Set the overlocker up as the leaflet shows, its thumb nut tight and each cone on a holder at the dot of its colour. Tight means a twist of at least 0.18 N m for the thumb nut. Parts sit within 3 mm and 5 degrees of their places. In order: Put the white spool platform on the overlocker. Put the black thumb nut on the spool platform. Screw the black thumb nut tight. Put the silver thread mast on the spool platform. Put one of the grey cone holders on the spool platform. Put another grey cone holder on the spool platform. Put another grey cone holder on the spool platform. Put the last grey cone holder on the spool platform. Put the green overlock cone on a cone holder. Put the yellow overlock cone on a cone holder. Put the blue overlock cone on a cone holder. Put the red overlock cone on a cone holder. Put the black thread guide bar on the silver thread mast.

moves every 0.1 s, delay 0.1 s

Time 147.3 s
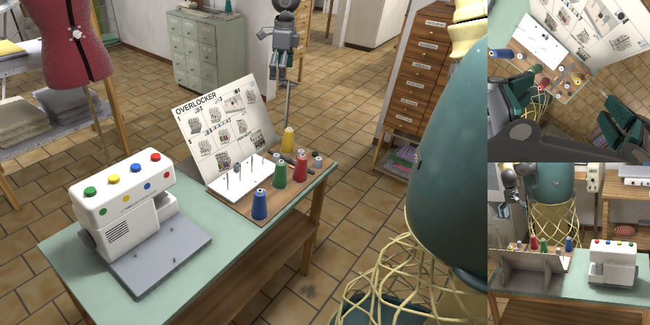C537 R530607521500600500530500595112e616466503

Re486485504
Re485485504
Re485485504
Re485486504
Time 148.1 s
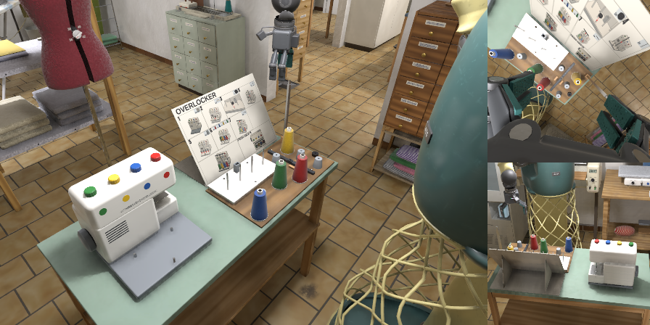C537 R530607521500600500530500595112e603455506

Re492492502
R500499499
R500498499e496496501
hold
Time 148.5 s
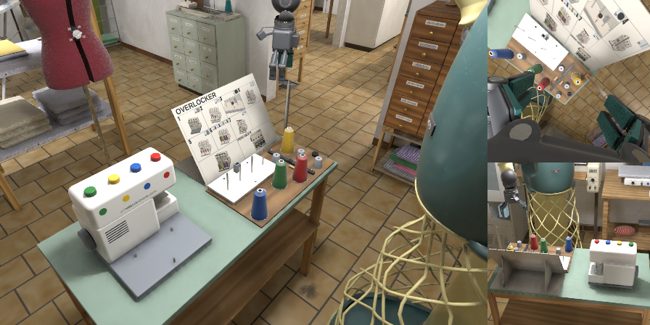C537 R530607521500600500530500595112e601453507

hold
R500500500
hold
hold
R496507492500502500474
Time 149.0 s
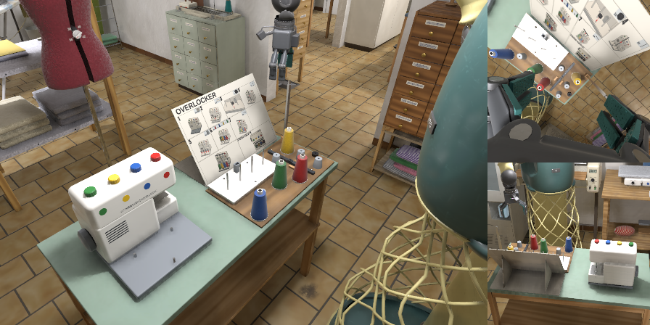C537 R530607521500600500530500595112e601452507

R490516485500505500500
R484526477500507500500
R479531472500509500500
R478534469500510500500
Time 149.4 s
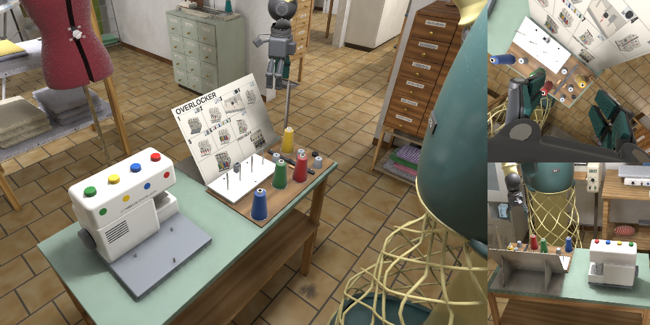C537 R525615514500600500537500593086e586457501

R478535467500510500500
R479535467500510500500
R479534468500510501500
R478534468500510501500
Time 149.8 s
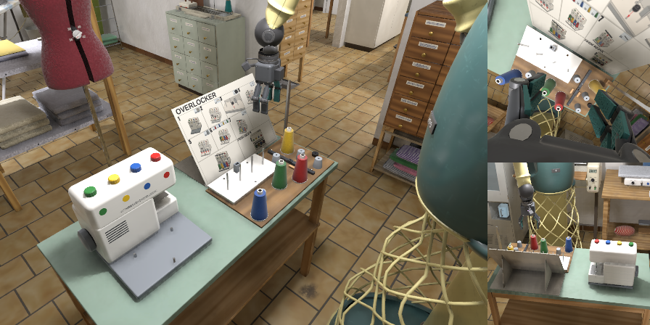C537 R516630501501600500551500586086e566466490

R479535469500510501500
R481538472500509501500
R484541477499508501500
R488545483499506500500
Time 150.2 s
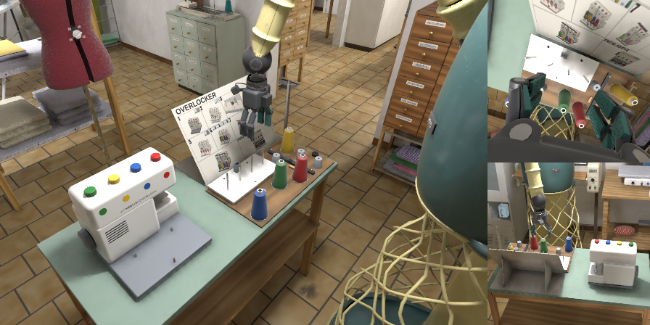C537 R507646488500600500563500578086e550479480

R492546488500504500500
R495539493
R498528496
R500514499
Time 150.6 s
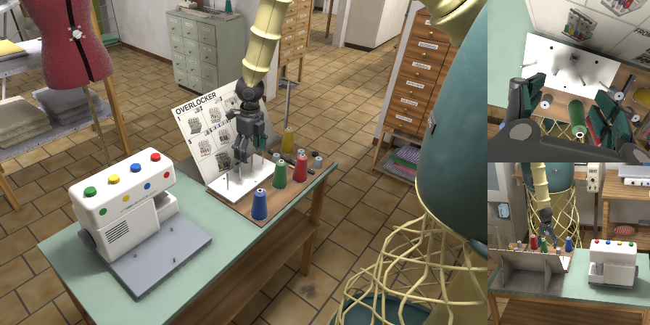C537 R503664483501600500567499574086e539493478

hold
hold
R500500500
R500502500
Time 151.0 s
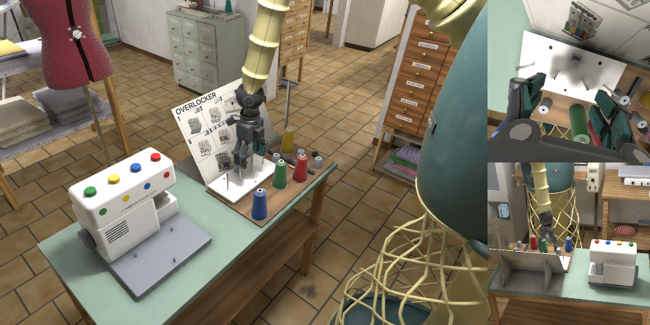C537 R504667483500600500567500575086e539494478

R500511500500500501500
R499520499
R499525499
R499525500
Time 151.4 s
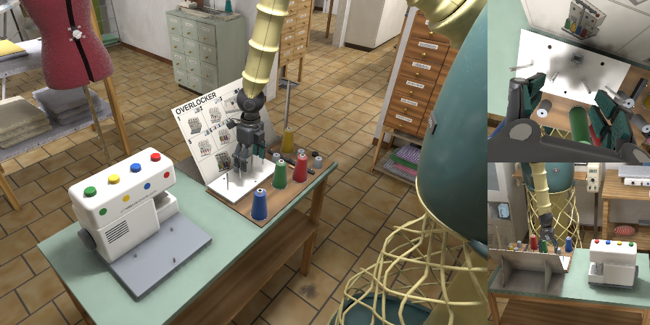C537 R503673483499600500567500575086e535500478

R500518500
R501510500500500500476
R500502500
R500499500
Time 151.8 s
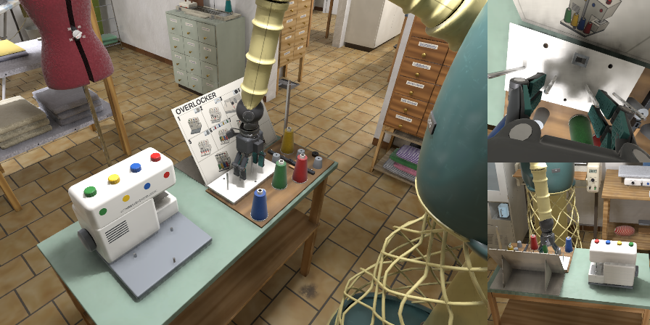C537 R503679483500600500567500575078e533505479

hold
R500497500
R500489500
R501481499500500500490
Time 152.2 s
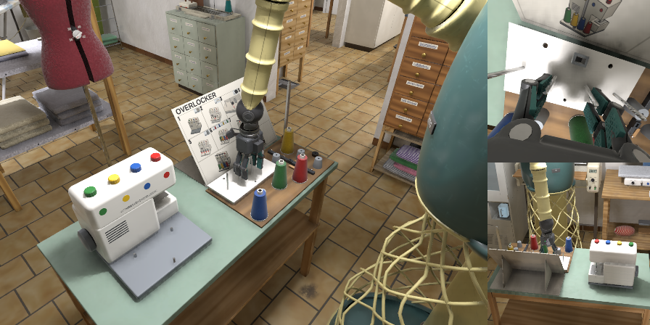C537 R503679483500600500567500575069e534504479

R500476499
R500476500
R500485500
hold
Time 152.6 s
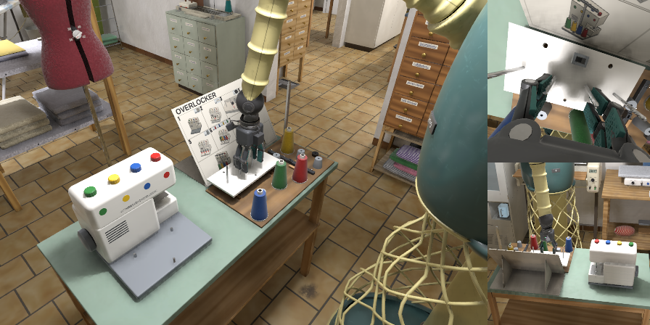C537 R503669483500600500567500575069e538496478

hold
hold
R500487499
R500473498
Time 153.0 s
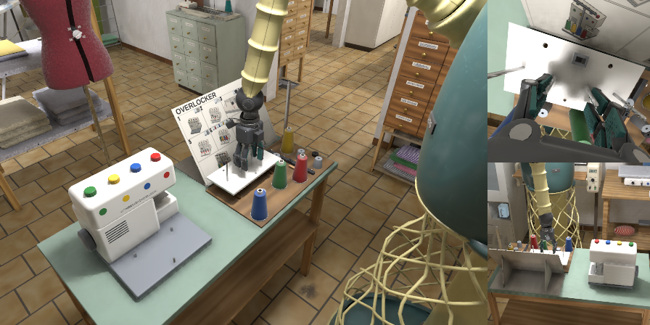C537 R503669483500600500567500575069e538495478

R499459493e519468494
R497453486e523463489
R492456475e519468479
R488467465e512478471
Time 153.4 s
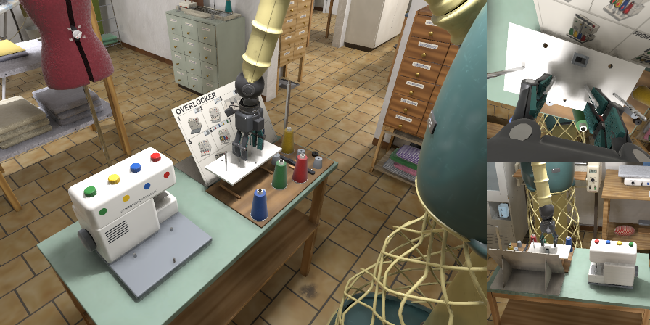C537 R502652479499600500567501574069e547481473

R484484457e502491466
R482498453e494503464
R482504451500500501500e490508464
R480502452
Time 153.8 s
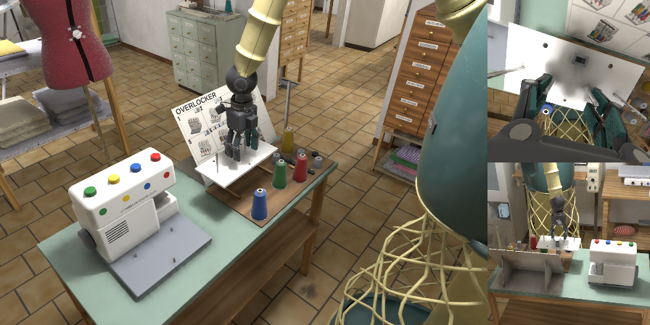C537 R495647461500600500567500574069e545480457

R480501452
R481502452
R478503453
R475503453e492515479
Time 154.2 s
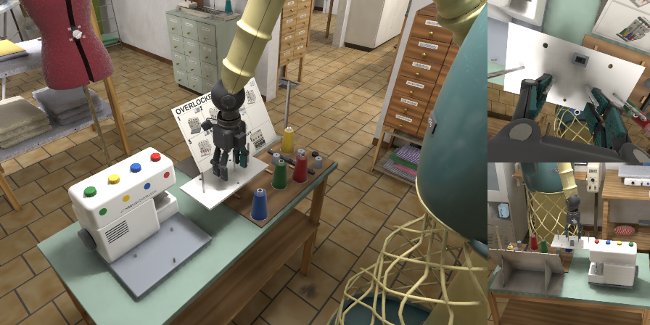C537 R487648440499600500567500574069e542484442

R472504454500501500500e489518493
R470504458e487520501
R467503460499500501500e485523505
R465503460e484526508
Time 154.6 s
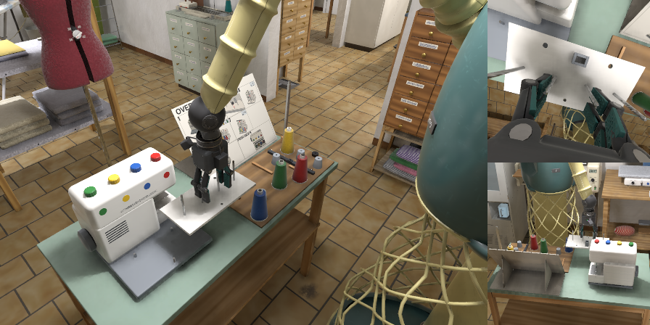C537 R474650421500600501567499574069e537493440

R463503464e482530512
R459504467e480536515
R457507471e479542517
R458512475e479548515
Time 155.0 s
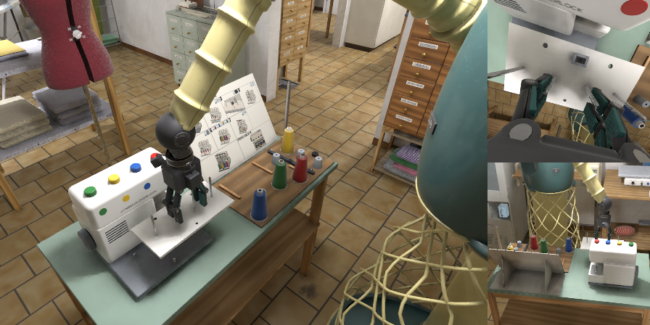C537 R457652405500600500567500574069e528509445

R468526482e481551511
R481539490e484550506
R493539496e490537502
R499528499e494523499
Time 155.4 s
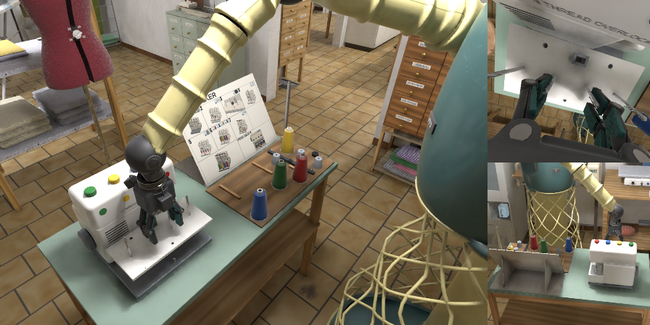C537 R445665399500600500567500574069e521530448

R502514500e497511499
hold
hold
R501499500
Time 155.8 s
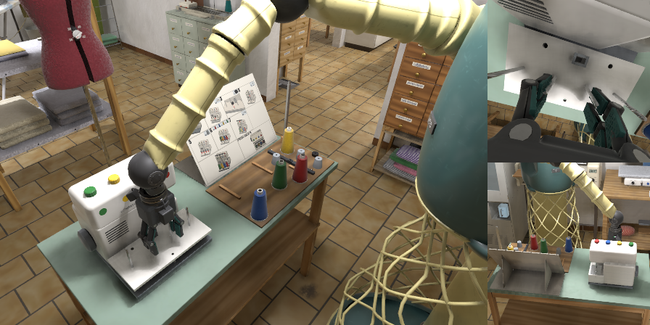C537 R445670399499600500567501574069e521533448

hold
hold
R500503501501501500500
R499507502
R499508501
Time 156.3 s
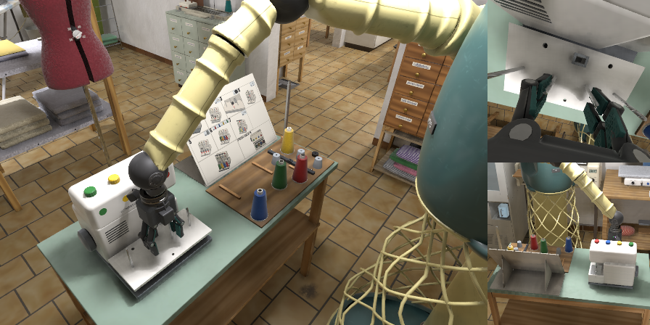C537 R445672399500600500568500573069e520534447

R499505501
R500503500
R500503500
hold
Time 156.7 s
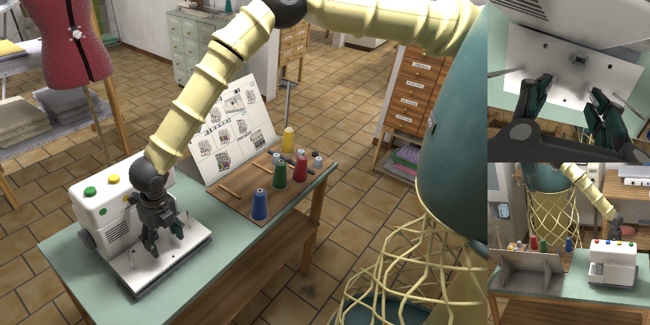C537 R444675399500600500568500573069e520536447

R500500500
hold
hold
hold
R500503499500500501500e498505502
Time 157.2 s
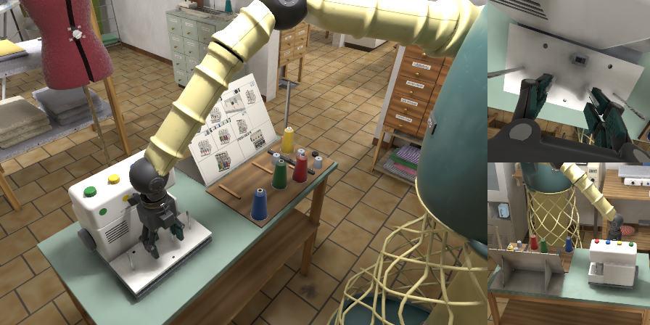C537 R444675399500600500568500573069e520536447

R500506499e498508505
R500508499500500501500e498509504
R500507499500500501516e499506502
R500504499e499504501
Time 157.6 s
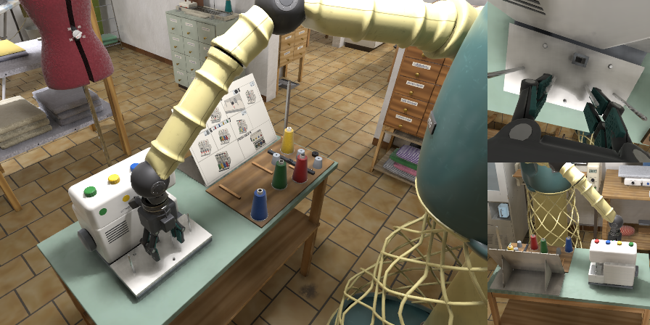C537 R444678399499600501568500573074e519540449

Re499502500
hold
hold
hold
R500488500500497500500
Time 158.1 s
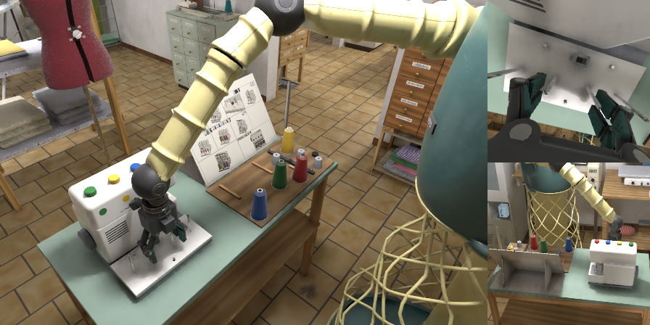C537 R444679399498600501568501573085e519540449

R500474500500494500500e503482507
R500458500501491500500e506471511
R502449499500488500500e507466512
R502444501500486500500e510461514
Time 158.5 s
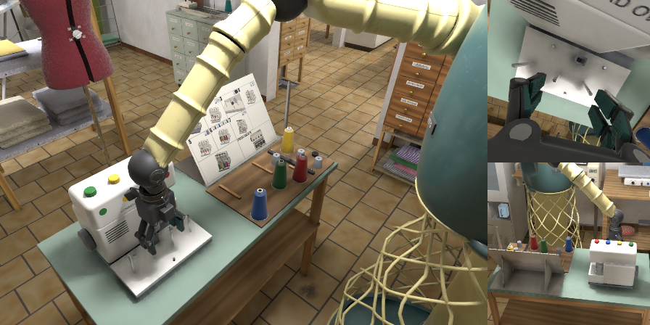C537 R444663399498600501558501582085e521529453

R506446505500485499460e511464520
R513451513500483499460e513463526
R521460520500482499460e515465531
R528472528500481499475e516469536
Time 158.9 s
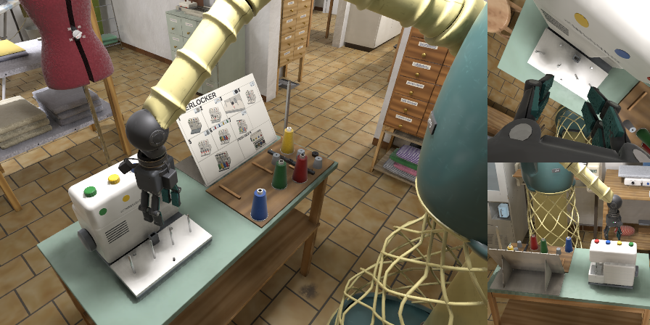C537 R450642404498600501536500593043e527512463

R533484533500481499500e516474540
R537495537500482499500e516480540
R539503539501483499500e516484540
R539506539501484499500
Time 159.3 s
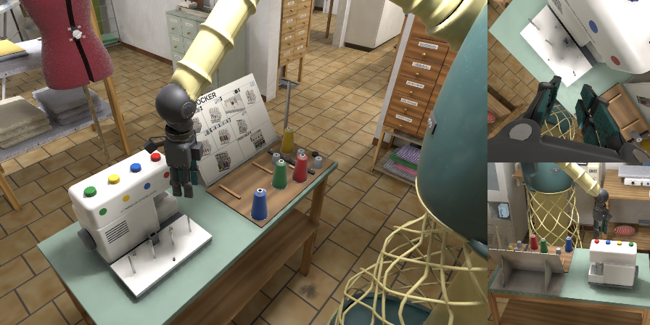C537 R465638419497600501510500600038e535502479

R539506539500484499500
R539507538500484499500e518490537
R540508539500484499500e518493537
R540508541500485499500e520493537
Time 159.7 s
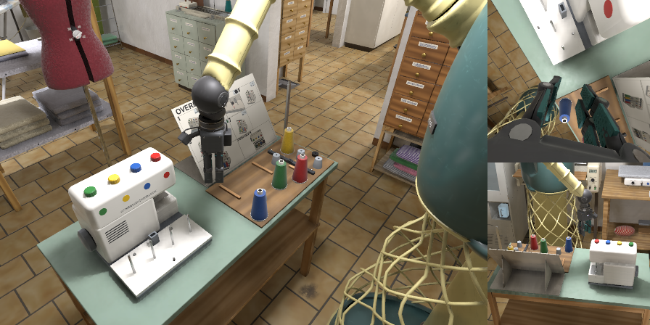C537 R482642435498600500485500599038e542497495

R540506542501485499500e522492538
R541506541501484499500e522494536
R541506540501484499500e523494535
R540506538500484499500e524495533
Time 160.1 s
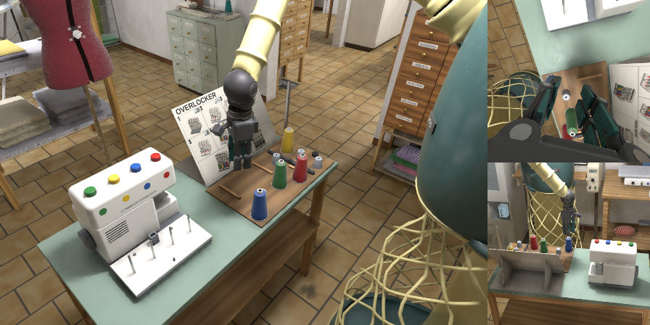C537 R500644453498600500463499593038e552494510

R540507538500484499500e525495532
R540507538501485499500e525497531
R541507538501485499500e526498531
R540507539501485499500e528499531
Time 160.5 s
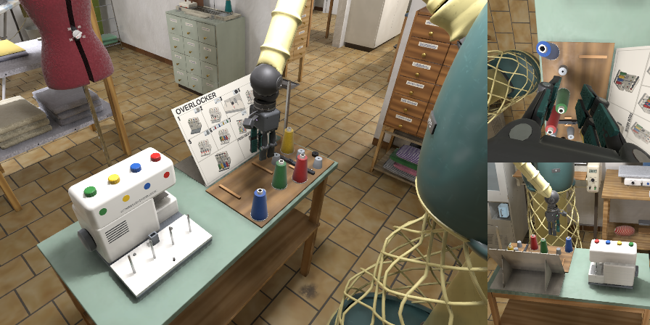C537 R517647470499600500442499581038e564493524

R538507539501484500500e530499531
R538507539501484500500
R539507539500485499500
R539507538500485499500e534501529
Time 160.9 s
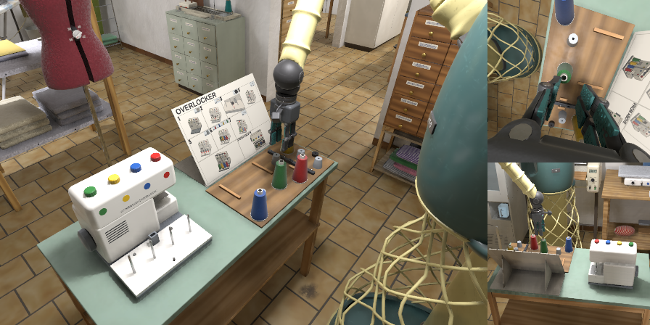C537 R534651487498600499424499565038e578492538

R540507539501484499500e536501528
R539507539501484499500e536500524
R540508538501484499500e536500522
R538510537501484500500e532502519
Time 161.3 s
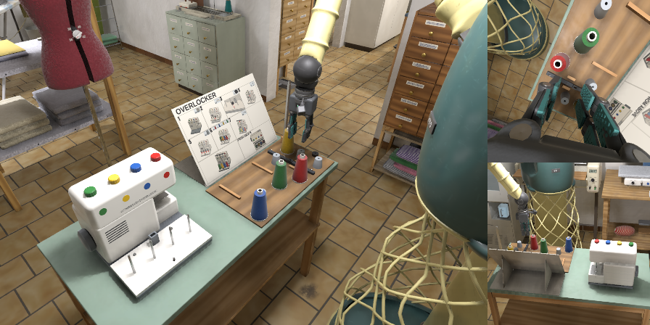C537 R552654503499600499411500545038e594493549

R537515536501484500500e527504517
R533524532501484499500e516513516
R529533527501483499500e507523517
R522543521501484499500e499536519
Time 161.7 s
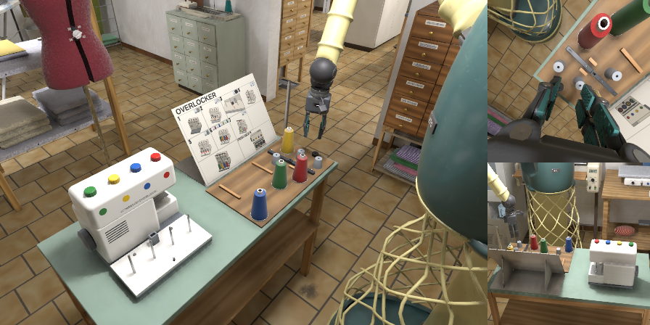C537 R565662516499600499403499525038e602496555

R515548515501487500500e493544519
R508542508501490500500e492541516
R502530503501493500500
R500516500
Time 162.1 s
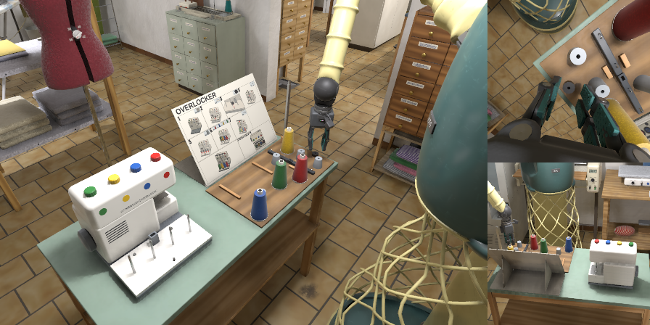C537 R571682522500600500400500506038e599515564

hold
hold
hold
hold
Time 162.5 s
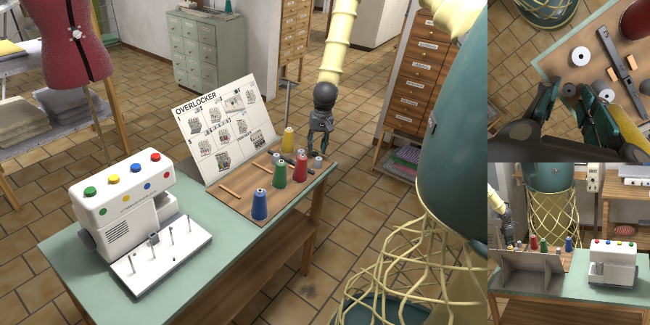C537 R570683522500600500400500505038e599517564

hold
R500505499500499500500
R500510499
R500512500
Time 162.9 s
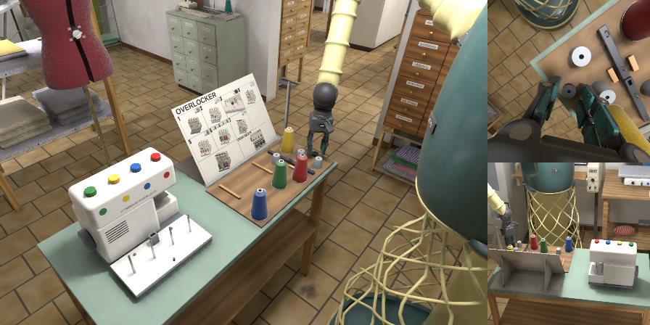C537 R571685521500600500400500504038e599519565

R499511501
R499509500500500500500
R500506499500500500478
hold
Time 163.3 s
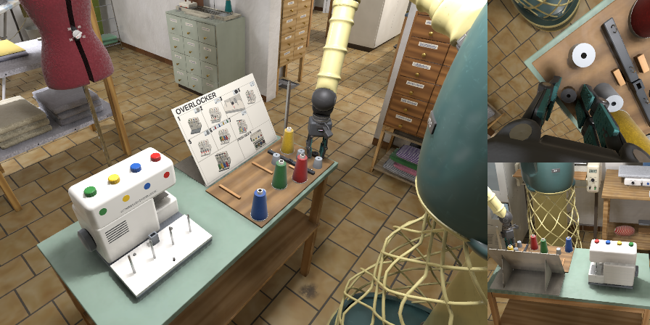C537 R570690522500600500400500504035e598523566

R500499500500500500500
hold
R499497499
R500490499500500500492
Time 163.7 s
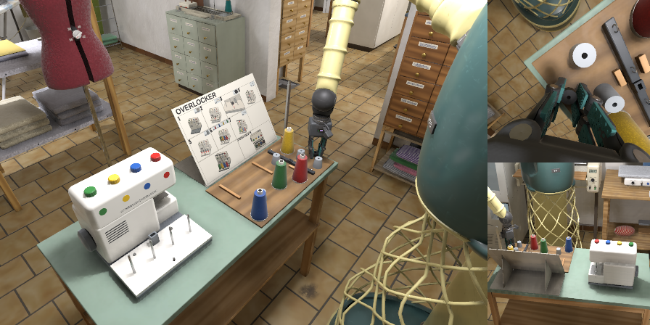C537 R570689522500600500400500504022e597523566

R500482499
R500478499
R499478499
R500486500
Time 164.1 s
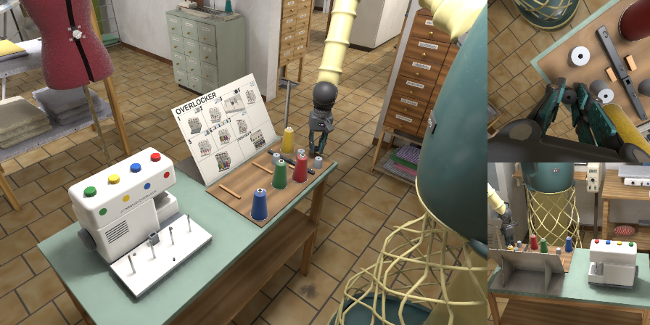C537 R570681522500600500400500504022e599514563

hold
hold
hold
R499487499
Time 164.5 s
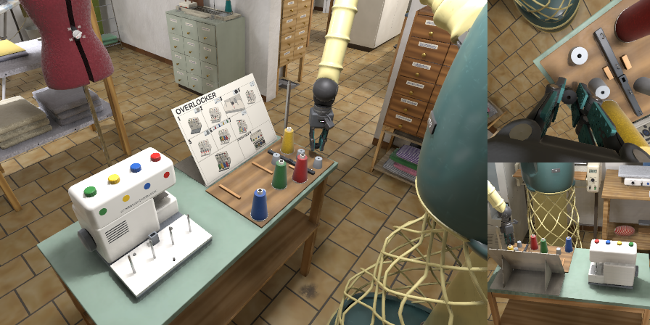C537 R570680522500600500400500504022e598512562

R497473497500499500500
R492460491500497500500e492455472
R487455484501494499500e483448460
R478460476501489499500e471451452
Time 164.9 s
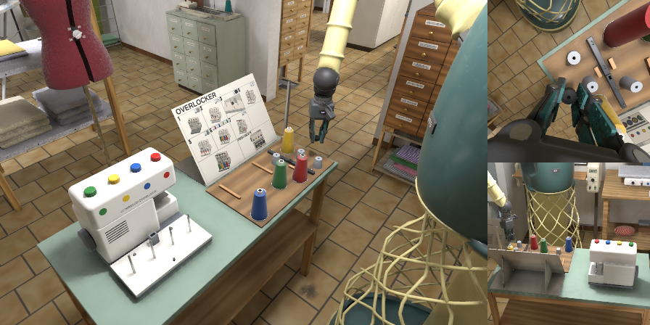C537 R567665519500600500400500500022e596495552

R470469468500485500500e461461447
R465482462499483500500e457476451
R463491460499482500500e459489458
R463498461500482500500e462499464
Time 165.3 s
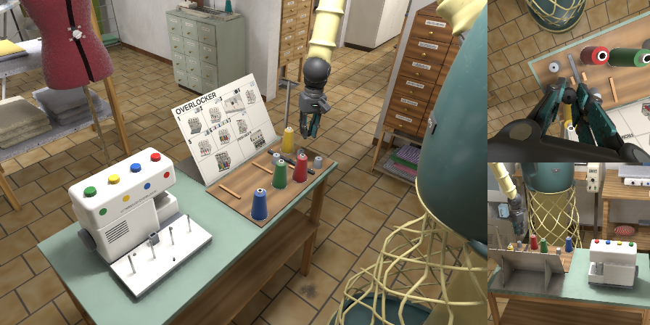C537 R553655503500600500403500476022e578483531

R463502461500482501500
R463503461499482501500
R461502461499482501500e473509479
R461502460499481501500e477511484
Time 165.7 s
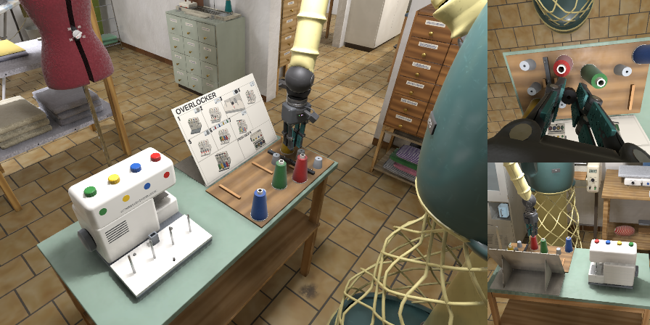C537 R537656487500600500413500450022e564486518

R463502460499481501500e478514485
R463502459499482501500e479515487
R462501458500482501500e480516488
R463502458500482501500
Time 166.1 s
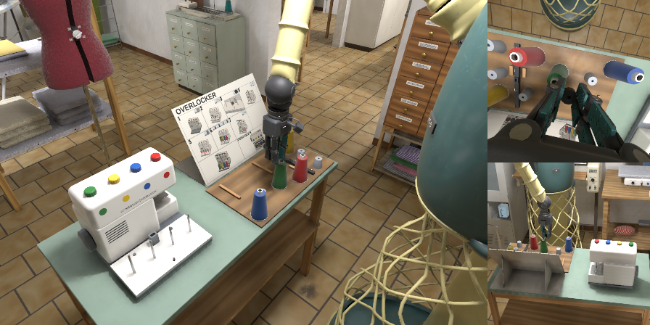C537 R520657469499600500430500428022e554492511

R463503458499481501500
R463503460499481501500
R464502461500482501500
R464500461500482501500e481521488
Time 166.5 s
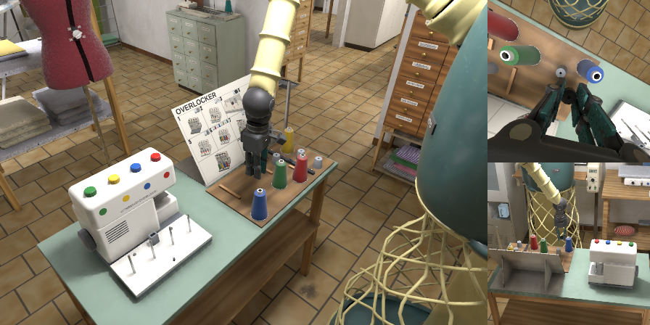C537 R504659451499600500453499412022e545501505

R463500461499482501500e482524490
R463502462499482501500e481525486
R463503462500482501500e481526483
R462503461500482501500
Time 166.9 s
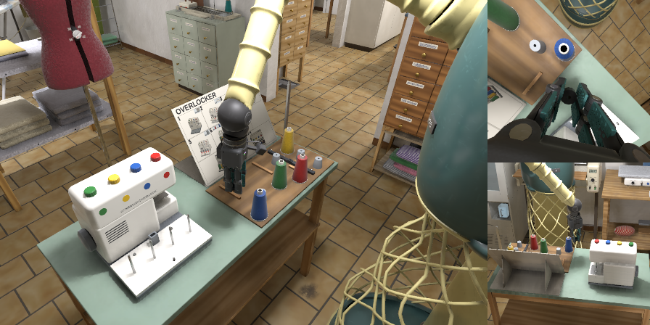C537 R488659435499600499479499402022e537511499

R463503460500482501500
R463502460500481501500
R463502460500481501500
R463502459499482501500e484528476
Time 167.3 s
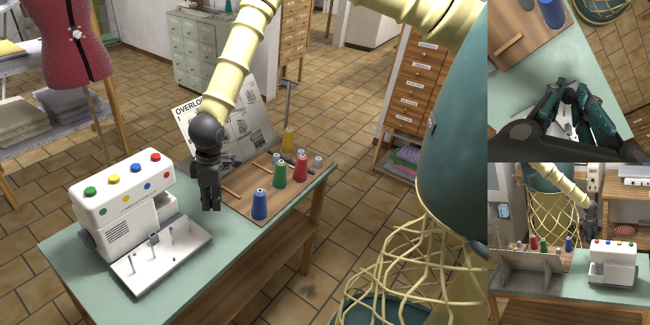C537 R472660417499600499507499400022e529523488

R463503460499482501500e484532475
R463506460500482501500e485533471
R464512462500483502500
R470525468500486502500
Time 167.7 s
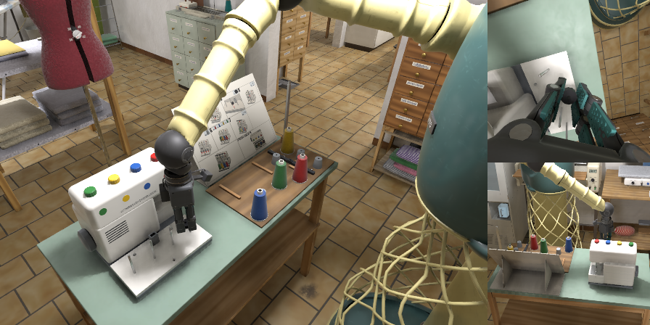C537 R456663400500600498533498406022e522538476

R479537478500490502500
R488539489500494501500
R495531498e497527493
R500517501
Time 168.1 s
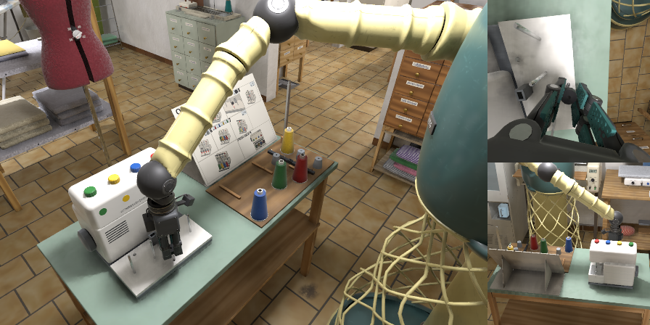C537 R450678394500600498543498410022e519553467

R501506501
R500500500500500501500
hold
hold
